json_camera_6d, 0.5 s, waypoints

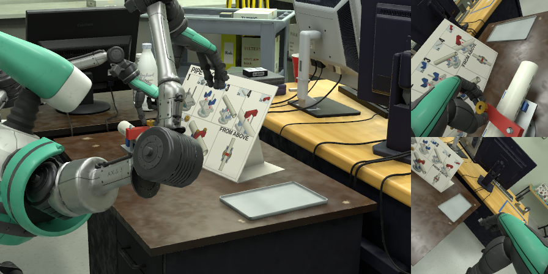R -29 -107 1435, 0 96 29, 77 -18 62, 96, tips 15 -12 123, 21 106 124, 4 106 125, -13 107 122, -28 104 102. L -167 -48 2063, -1 96 29, -100 -3 6, 18, tips 15 -31 124, 24 -64 125, 6 -64 125, -10 -40 64, -21 -39 58. Base. Camera 700, 0 -96 -29
{"right": {"position": [-0.029, -0.107, 1.435], "rotation": [-0.643, -0.224, 0.732, 0.766, -0.183, 0.616], "gripper": 0.096, "thumb": [0.015, -0.012, 0.123], "index": [0.021, 0.106, 0.124], "middle": [0.004, 0.106, 0.125], "ring": [-0.013, 0.107, 0.122], "little": [-0.028, 0.104, 0.102]}, "left": {"position": [-0.167, -0.048, 2.063], "rotation": [-0.063, 0.290, -0.955, -0.998, -0.031, 0.057], "gripper": 0.018, "thumb": [0.015, -0.031, 0.124], "index": [0.024, -0.064, 0.125], "middle": [0.006, -0.064, 0.125], "ring": [-0.010, -0.040, 0.064], "little": [-0.021, -0.039, 0.058]}, "base": [0.000, 0.000, 0.000]}

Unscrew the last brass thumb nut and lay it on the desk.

{"right": {"position": [-0.028, -0.106, 1.434], "rotation": [-0.643, -0.225, 0.732, 0.766, -0.183, 0.616], "gripper": 0.096, "thumb": [0.015, -0.012, 0.123], "index": [0.021, 0.106, 0.124], "middle": [0.004, 0.106, 0.125], "ring": [-0.013, 0.107, 0.122], "little": [-0.028, 0.104, 0.102]}, "left": {"position": [-0.166, -0.049, 2.061], "rotation": [0.855, 0.154, -0.495, -0.519, 0.243, -0.820], "gripper": 0.003, "thumb": [0.018, -0.051, 0.117], "index": [0.022, -0.054, 0.122], "middle": [0.006, -0.054, 0.121], "ring": [-0.010, -0.040, 0.058], "little": [-0.021, -0.039, 0.053]}, "base": [0.000, 0.000, 0.000]}
